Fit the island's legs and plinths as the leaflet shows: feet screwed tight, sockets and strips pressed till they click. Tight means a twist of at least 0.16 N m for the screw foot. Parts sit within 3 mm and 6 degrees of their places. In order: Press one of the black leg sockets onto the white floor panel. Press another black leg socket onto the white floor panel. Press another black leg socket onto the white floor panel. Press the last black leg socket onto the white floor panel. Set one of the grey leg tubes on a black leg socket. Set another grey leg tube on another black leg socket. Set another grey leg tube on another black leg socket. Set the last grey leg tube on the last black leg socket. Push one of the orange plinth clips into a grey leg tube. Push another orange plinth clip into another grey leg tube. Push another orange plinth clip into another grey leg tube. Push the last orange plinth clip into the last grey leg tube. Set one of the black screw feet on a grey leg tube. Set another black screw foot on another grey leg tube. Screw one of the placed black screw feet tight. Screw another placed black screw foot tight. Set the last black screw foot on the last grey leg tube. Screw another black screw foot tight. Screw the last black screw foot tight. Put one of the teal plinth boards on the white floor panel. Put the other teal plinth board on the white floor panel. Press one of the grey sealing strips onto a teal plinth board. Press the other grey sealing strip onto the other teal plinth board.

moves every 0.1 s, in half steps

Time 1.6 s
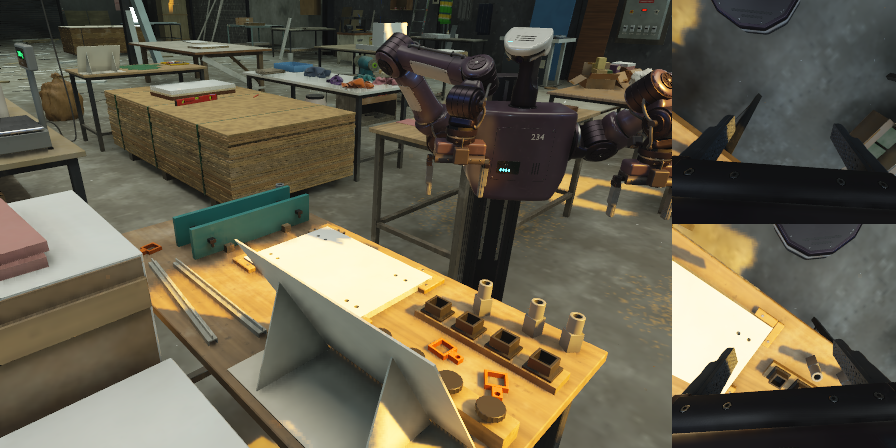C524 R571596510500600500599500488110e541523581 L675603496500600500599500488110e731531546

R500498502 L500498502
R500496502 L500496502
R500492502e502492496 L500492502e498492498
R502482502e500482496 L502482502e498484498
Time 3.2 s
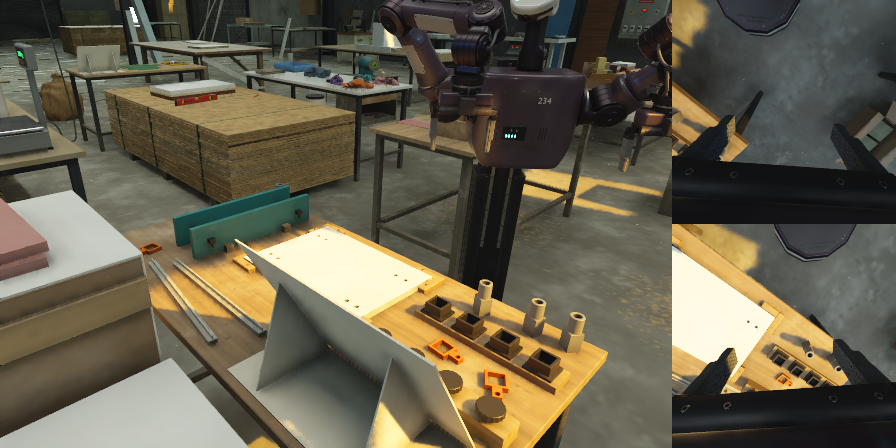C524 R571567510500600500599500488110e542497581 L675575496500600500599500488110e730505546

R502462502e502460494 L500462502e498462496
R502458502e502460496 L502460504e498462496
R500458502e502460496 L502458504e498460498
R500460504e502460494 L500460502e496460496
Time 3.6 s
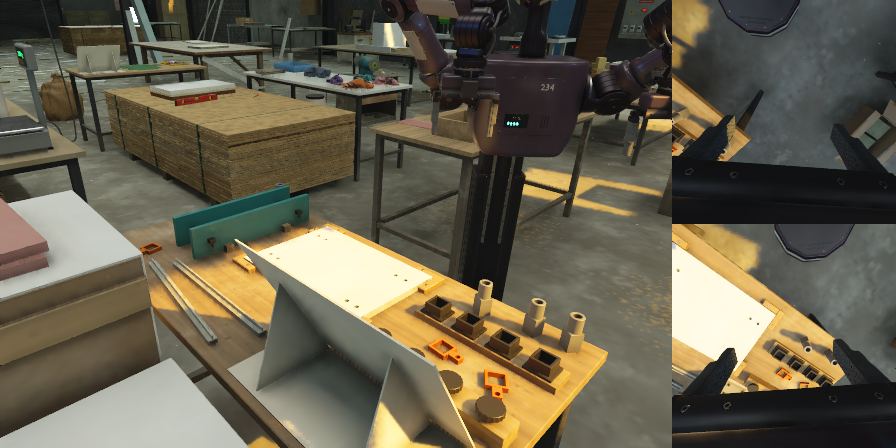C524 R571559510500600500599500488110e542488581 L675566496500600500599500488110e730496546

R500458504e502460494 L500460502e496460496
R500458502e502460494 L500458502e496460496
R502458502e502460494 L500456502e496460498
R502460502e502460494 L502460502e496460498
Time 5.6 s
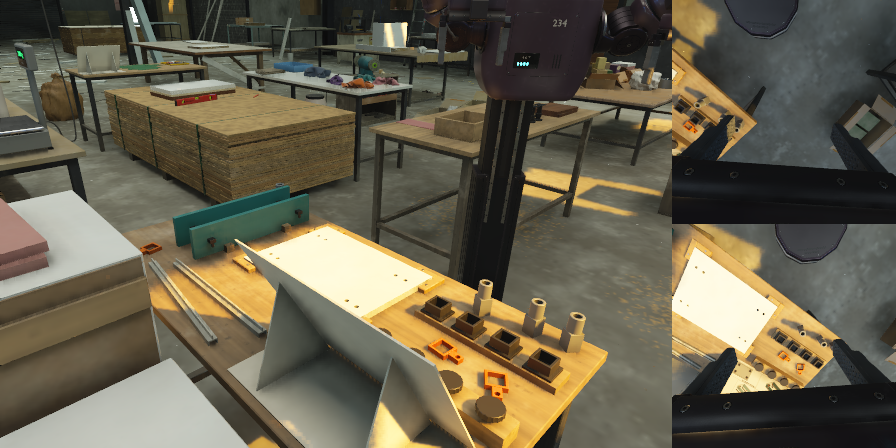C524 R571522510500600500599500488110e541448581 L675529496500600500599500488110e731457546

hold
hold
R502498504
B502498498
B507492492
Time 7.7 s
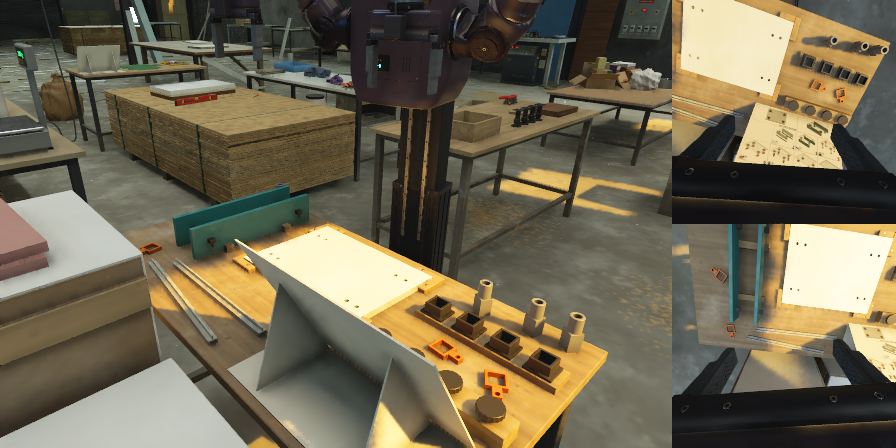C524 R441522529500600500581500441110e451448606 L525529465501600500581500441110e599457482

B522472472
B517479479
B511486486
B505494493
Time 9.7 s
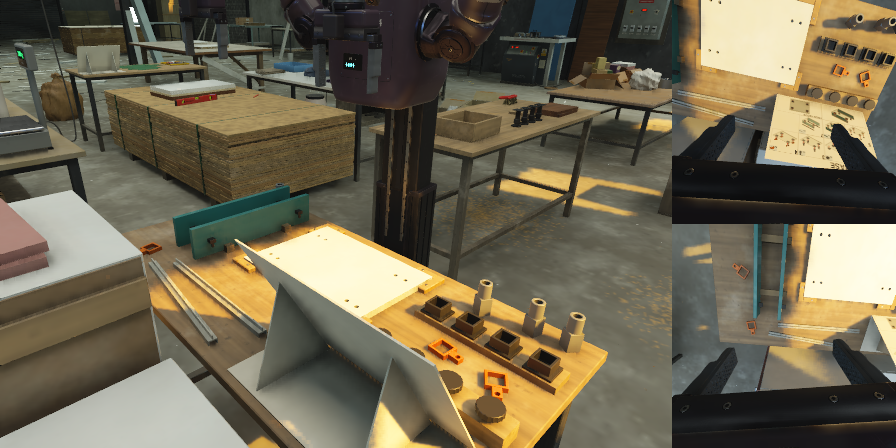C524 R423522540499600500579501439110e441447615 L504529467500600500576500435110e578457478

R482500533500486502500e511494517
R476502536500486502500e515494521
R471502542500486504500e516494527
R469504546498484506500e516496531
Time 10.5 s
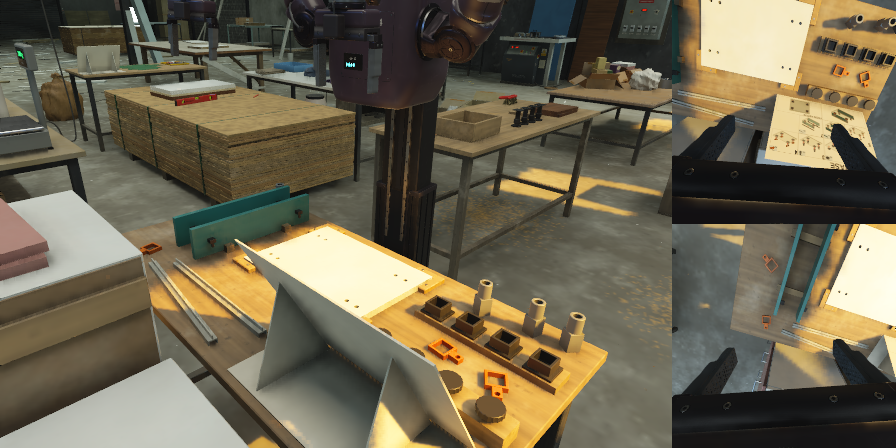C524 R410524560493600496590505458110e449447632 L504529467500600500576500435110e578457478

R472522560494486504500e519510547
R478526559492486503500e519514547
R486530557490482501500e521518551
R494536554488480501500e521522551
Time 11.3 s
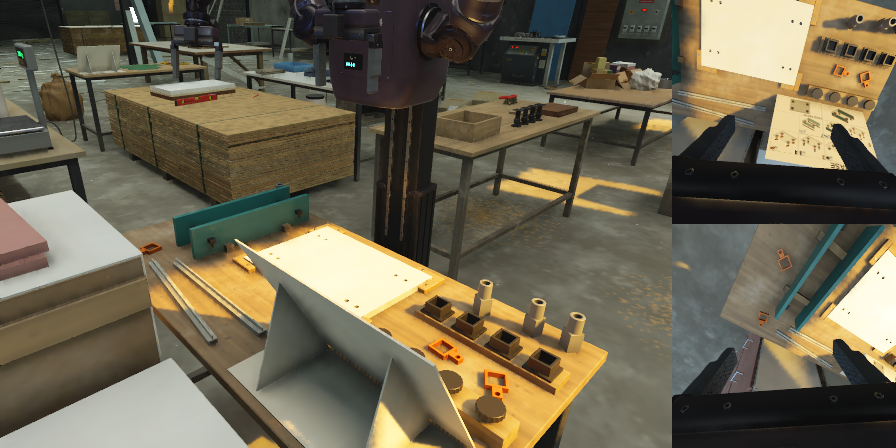C524 R405541582495597477599501484110e459458656 L504528468500600500576500435110e578457478

R503554548491482507500e517536541
R498558564497484512500e520534537
R497562574503486512500e518534535
R501564576507486513500e516536531
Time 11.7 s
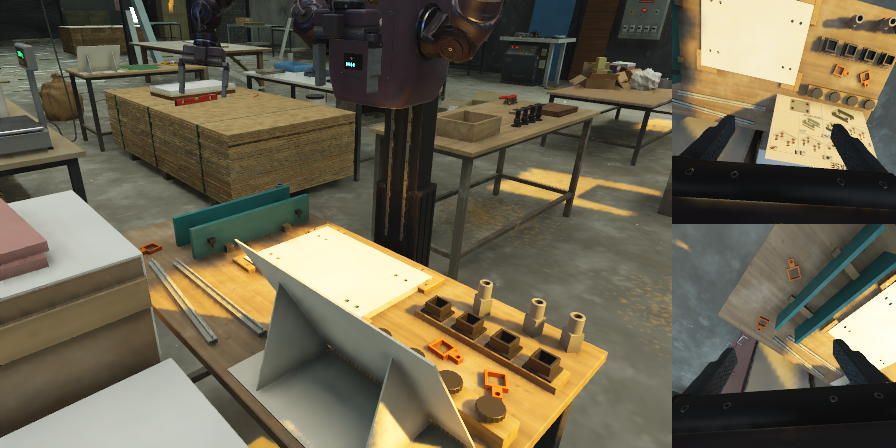C524 R405554595491596473600508497110e464466665 L504528467500600500576500435110e578457478

R507568575511488513500e516538529
R515570573511488511500e516538525
R522572568512488507500e512540525
R528572562514488505500e510542525
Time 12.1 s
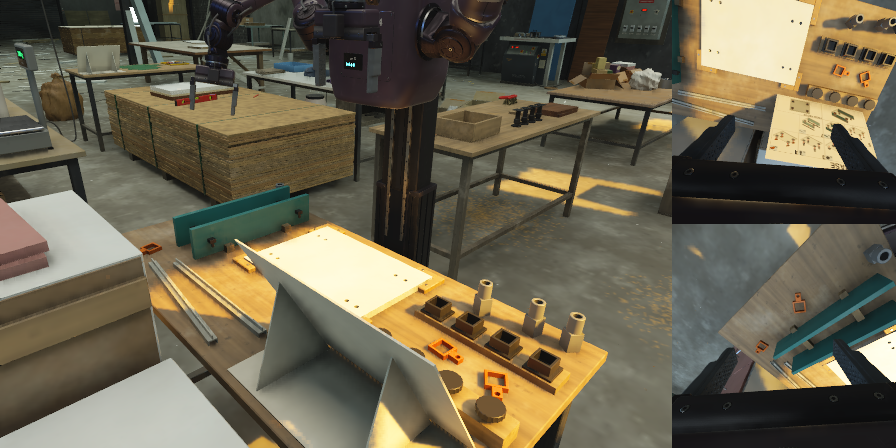C524 R407570611487597479599515508110e468474672 L504528467500600500576500435110e578457478

R536570555514486503500e509542521
R543568547514486501500e509540519
R547566539514484499500e507540516
R550562533512482499500e509540515
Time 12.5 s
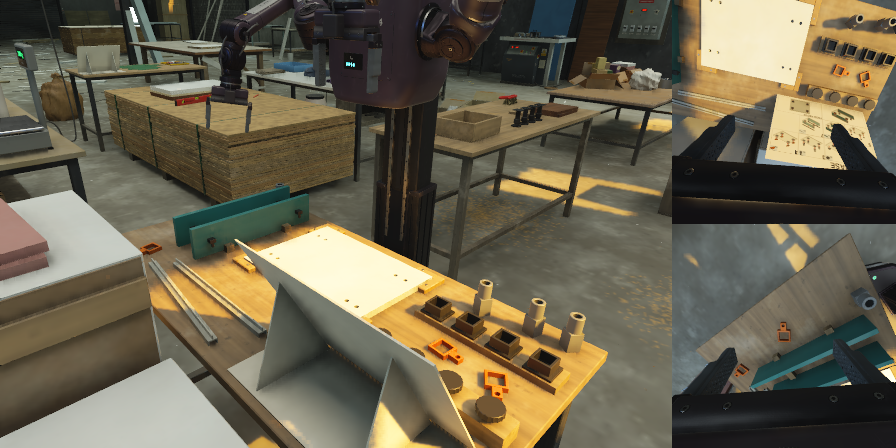C524 R415586622488598487597514521110e471483676 L504529468500600500576500435110e578457478

R552558526512482497500e505538514
R553552520510482495500e501534510
R553548516508480495500e503534508
R551542511508480495500e505534508
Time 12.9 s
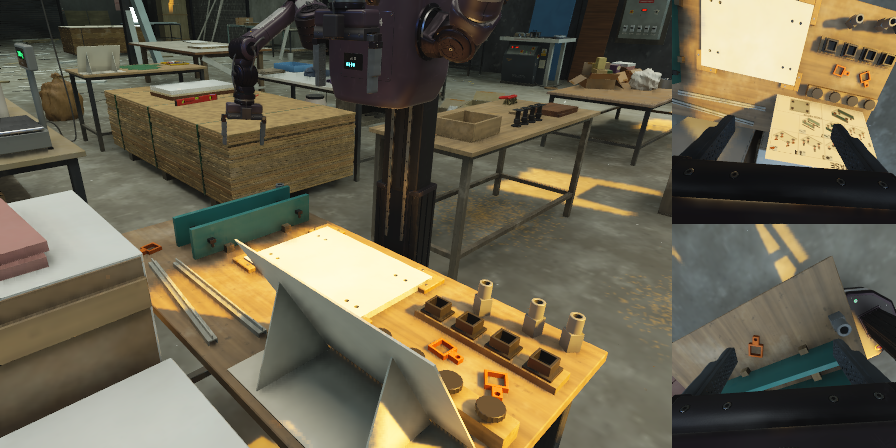C524 R426599626493600493593509536110e473491679 L504528467500600500576500435110e578457478

R550538507508482497500e504532506
R546532503506484496500e500528504
R542526503504484494500e502526504
R538524501504484494500e500520504
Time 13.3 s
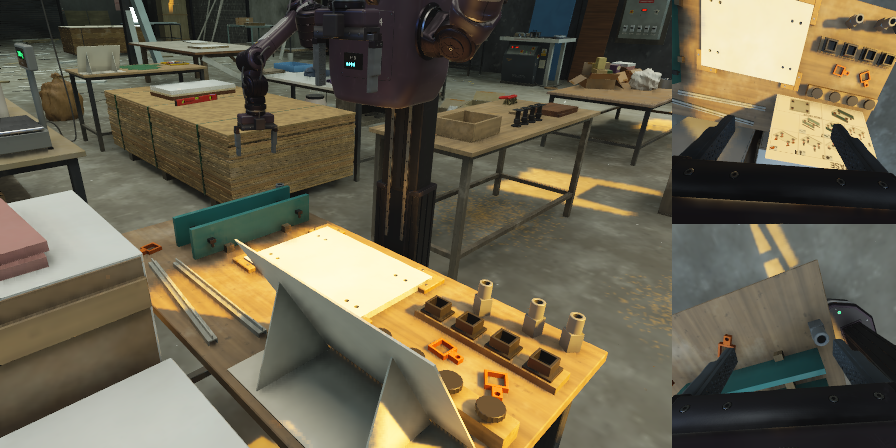C524 R436606627497600497587504548110e475497680 L504528467500600500576500435110e578457478

R532520500504488496500e498518502
R526514500502490498500e498516500
R522510499502492498500e502514502
R516506499502494498500e496510500
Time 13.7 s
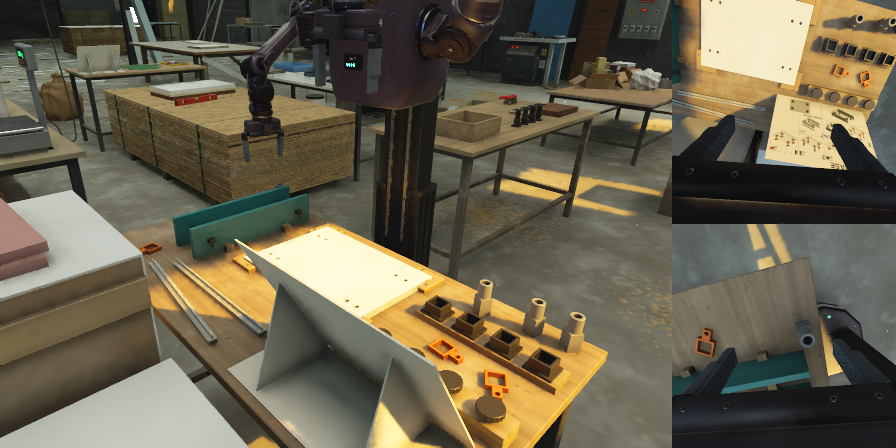C524 R442610627499600500583501556110e475501681 L504528467500600500576500435110e578457478

R510504501
R506500500
L502498500
hold
hold
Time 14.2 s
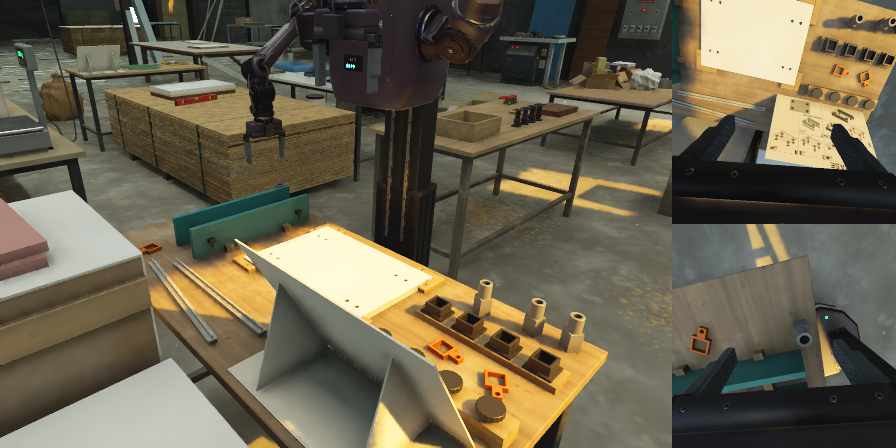C524 R443611627500600500582500557110e475501681 L504529467500600500576500435110e578457478

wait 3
R504498500
hold
R504498502
hold
hold
R520518499500500500460e482488497 L524540498500520500460e520500497
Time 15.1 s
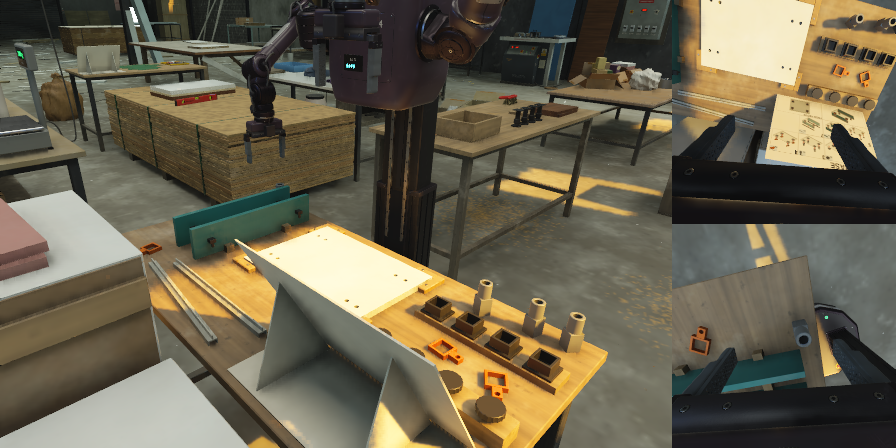C524 R443611627500600500582500557110e475501681 L504529467500600500576500435110e578457478

R536538498500500500460e474486494 L546584497500540500460e541514487
R542542497500500500460e472492494 L556598498500546500460e546532479
R542538497e464492492 L556598496500546502500e542548473
R534532498e466494492 L554598496500546500500
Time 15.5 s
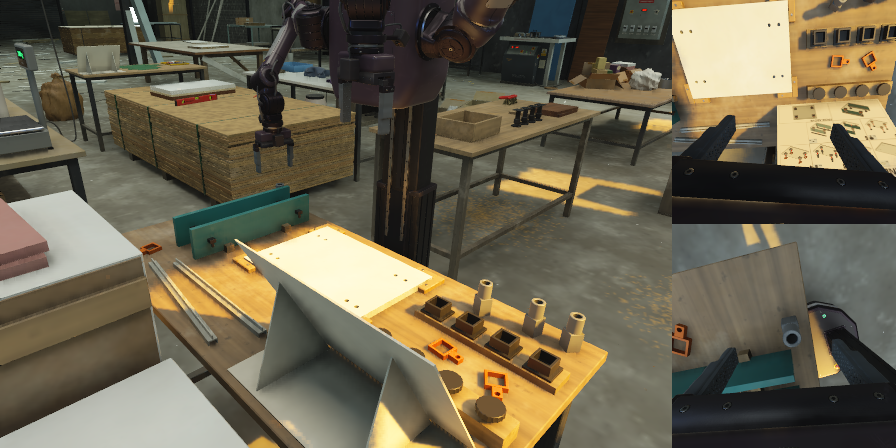C524 R451619627500600500582500557100e468498679 L514549467500600500551500414102e587464474

R524524500498500500460e480502495 L552596497500546500463
R512512501498500500470e496504500 L552594499500546500500e538558476
L552596499500546500500e540576473
L554596498500546500500e540580479
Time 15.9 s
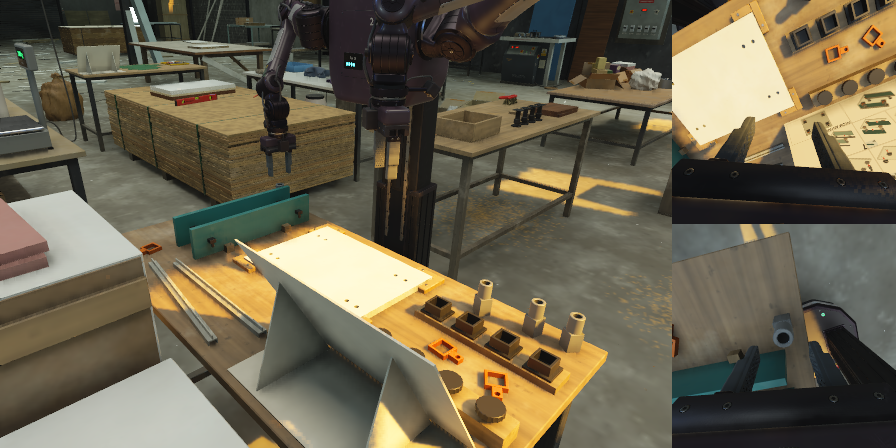C524 R454623626500600500582500557056e466499679 L525570466500600500517500402065e595477469

L552596495500546500500e541580485
L552596495500546502500e541582493
L552596497498546502500e542580501
L552596499498546500500e542574507
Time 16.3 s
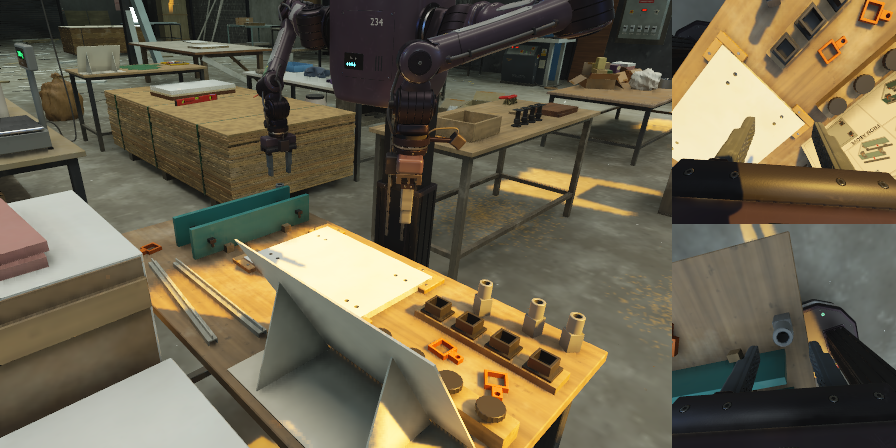C524 R454623626500600500582500557056e466499679 L537592465500600500482500402065e605495467

L552596497498546500500e535566510
L550594497500546500500e531554512
Re498502500 L550594497500546500500e525546514
L550596497500548502500e521540515
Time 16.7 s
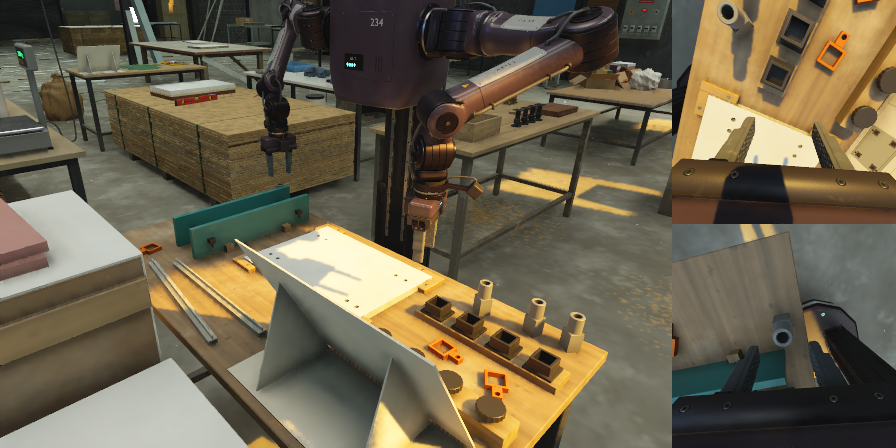C524 R454623626500600499582500557056e467499679 L548614464500600501449501414065e611508470

L550592497498546502500e515532513
L540574499498536502500
L530552500500526500500
L514526501500514500500
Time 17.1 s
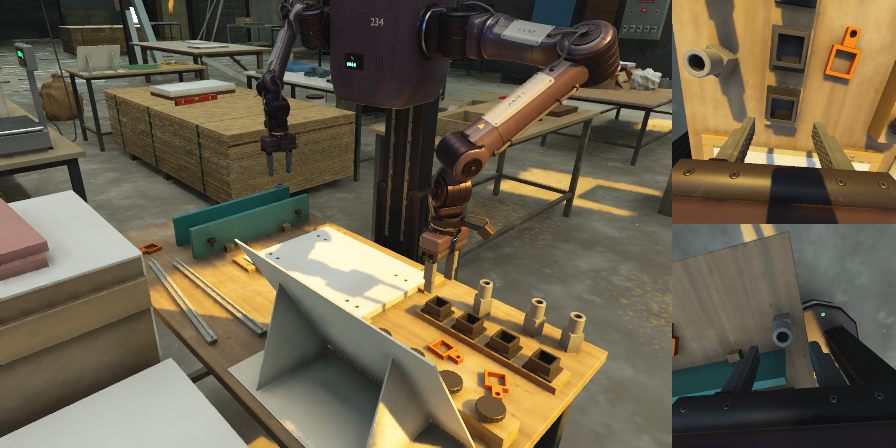C524 R454623626500600500582500557056e467499679 L557631463500600500427500432065e613513471

L504506500
hold
L500498502
R502500502
hold
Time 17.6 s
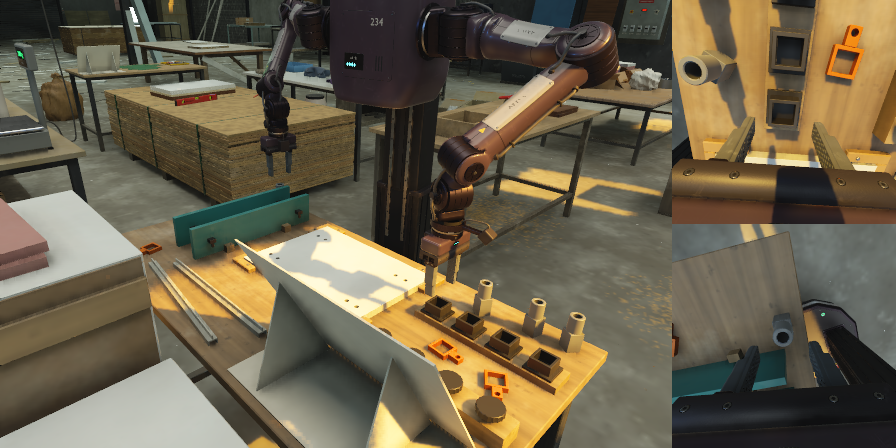C524 R454623626500600500582500557056e467499679 L557632463500600500426500433065e613513471

hold
L500498504
hold
hold
hold
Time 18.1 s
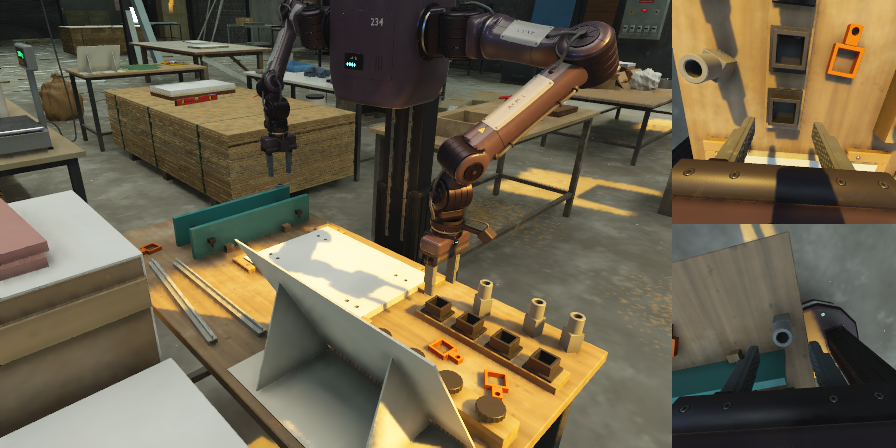C524 R454623626500600500582500557056e467499679 L557632464500600500426500433065e613513471

L502538498
L504572496e471534486
L504566500e475530488
L502542502
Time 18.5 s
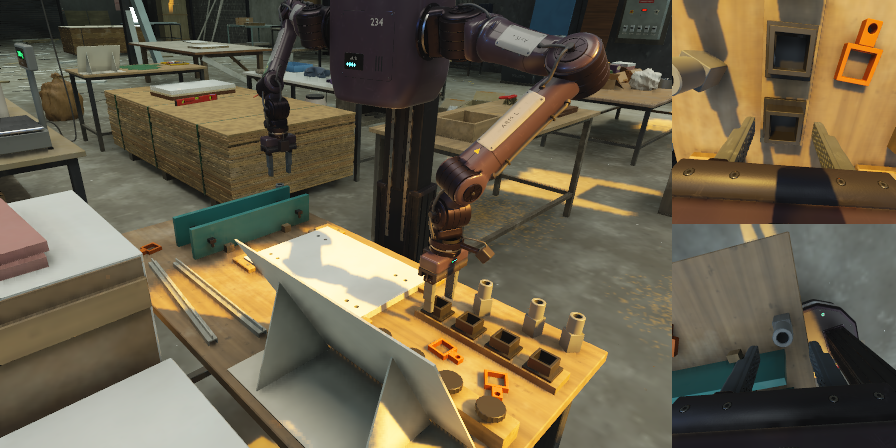C524 R454623626500600500582500557056e467499679 L557643463500600501426501433065e608518469

L502518500
L504504502
hold
hold
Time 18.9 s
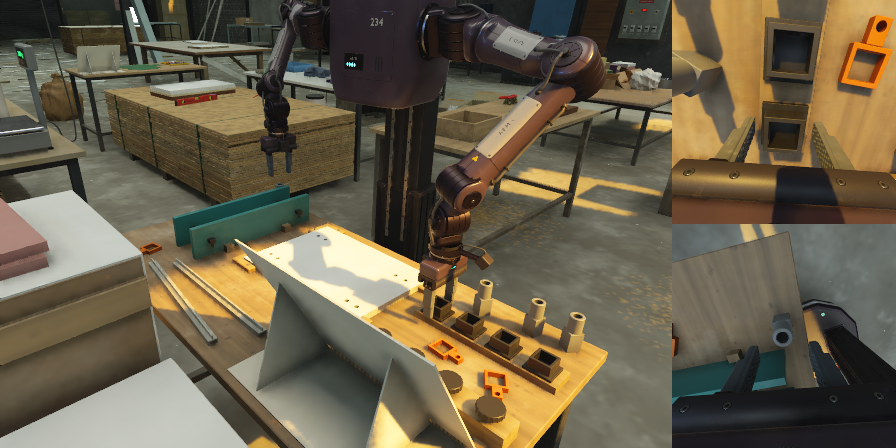C524 R454623626500600499582500557056e467499679 L557645463500600500426500433065e606519468

L500500500500500500460
L500500500500500500460
L500498502498500500460
hold
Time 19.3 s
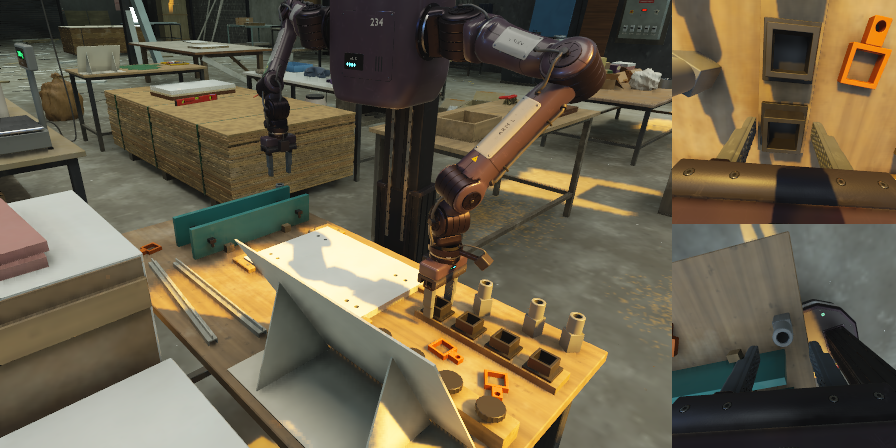C524 R454623626500600500582500557056e467499679 L557646463500600500426500433055e606519468

L502498502500500500460
L502500500500500500460
L502492500500500502490
L502452502500500502490
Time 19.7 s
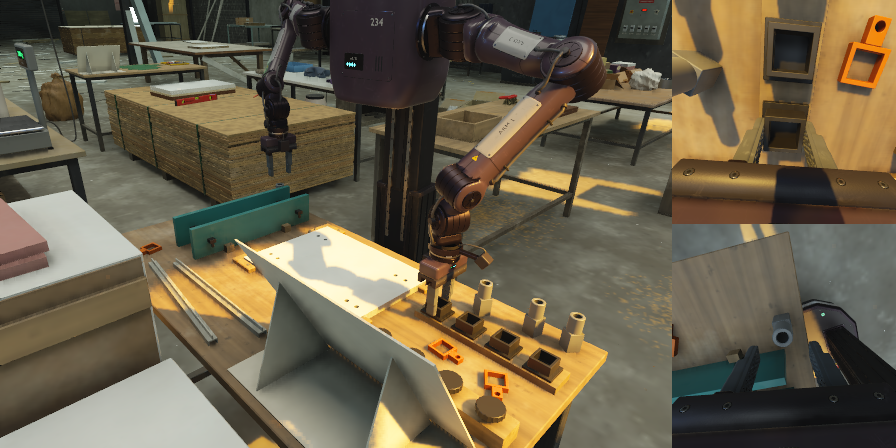C524 R454623626500600500582500557056e467499679 L557645463500600500426500433041e607519468

L498414504500500500490
L479414515
L458438531
L435470546
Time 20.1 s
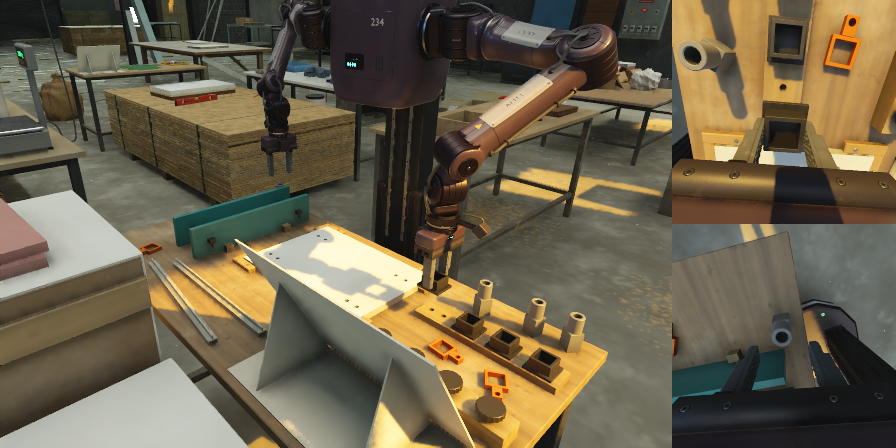C524 R454623627500600499582500557056e467499679 L553629466499600500426499433041e612514471

L416494557e426516461
L410502562e406520460
L410502562e402522465
L411504566
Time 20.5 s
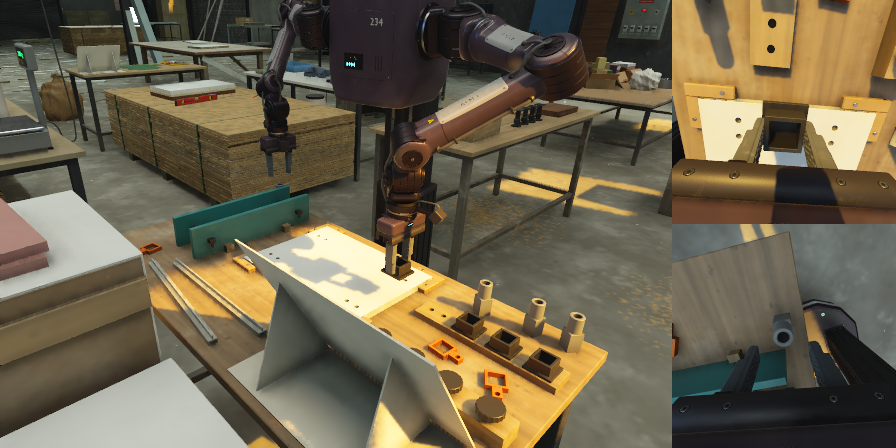C524 R454623626500600500582500557056e467499679 L533628479500600500426500433041e594518463

L412502564
L412502562
L410502562
L410502562e389524509
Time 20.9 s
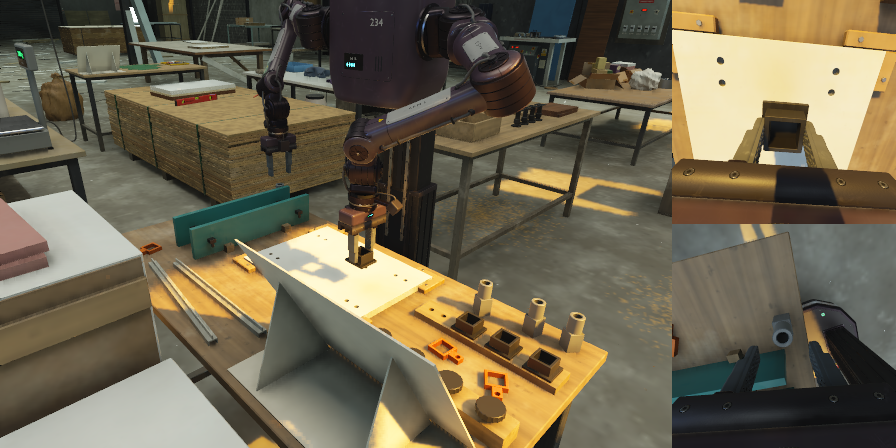C524 R454623626500600499582500557056e467499679 L513629493500600500426500433041e570525461

L410504562e389520519
L410502562e396522527
L412502562e399520535
L412502562
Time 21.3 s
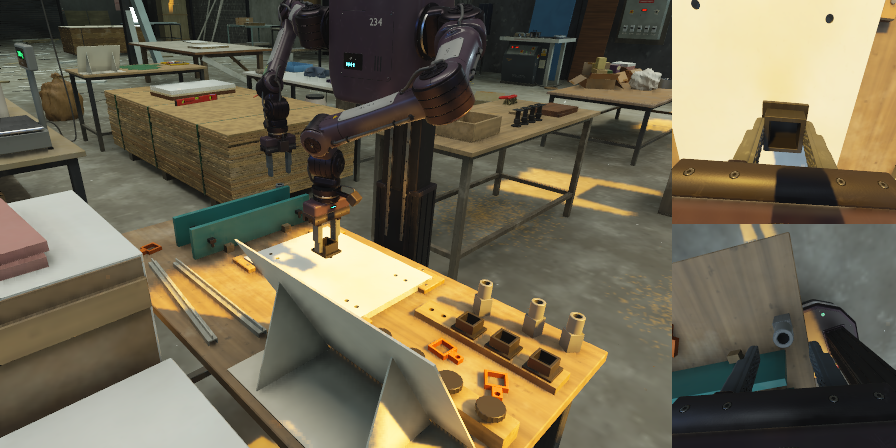C524 R454623626500600500582500557056e467499679 L493630507500600500426500433041e546530467

L412502562
L414504562
L412502560
L412502560
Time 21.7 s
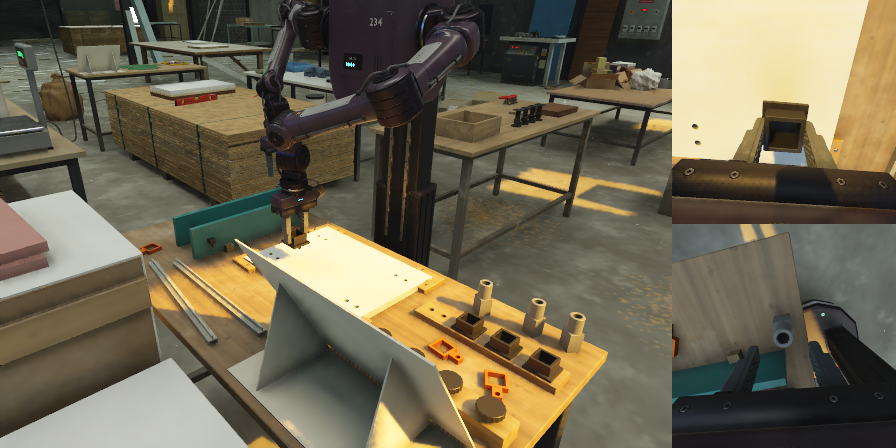C524 R454623626500600499582500557056e467499679 L472631521500600500426500433041e527534480

L414502560
L422500555
L439500544
L466500524
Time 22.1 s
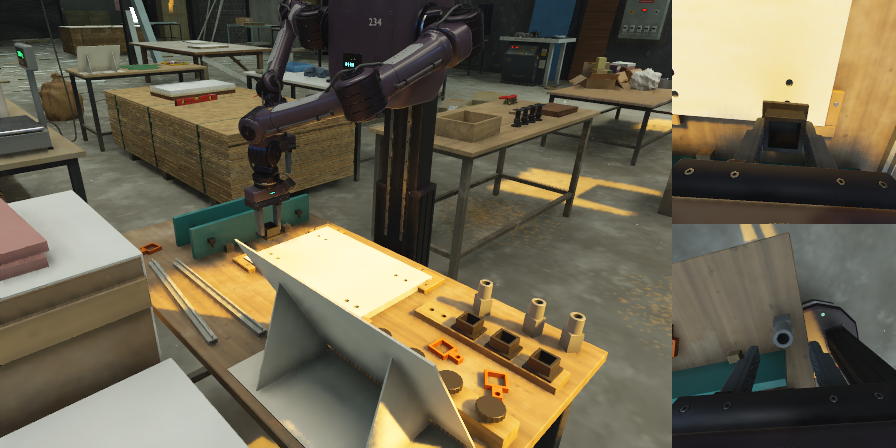C524 R454623627500600499582500557056e467499679 L455632533501600500426500433041e513535496

L492498505
hold
hold
hold
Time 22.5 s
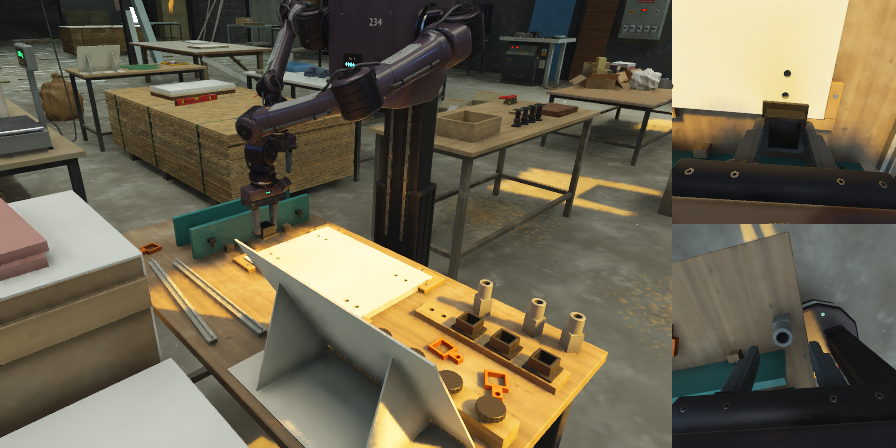C524 R454623626500600500582500557056e467499679 L454632533500600500426500433041e512535497

hold
hold
L504498498
hold
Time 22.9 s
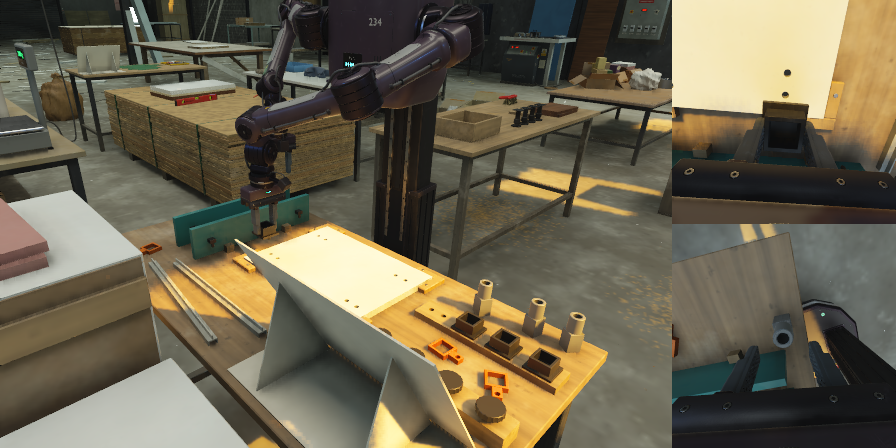C524 R454623627500600499582500557056e467499679 L454632533500600500426500433041e512535497

hold
hold
hold
L526526476e513504483
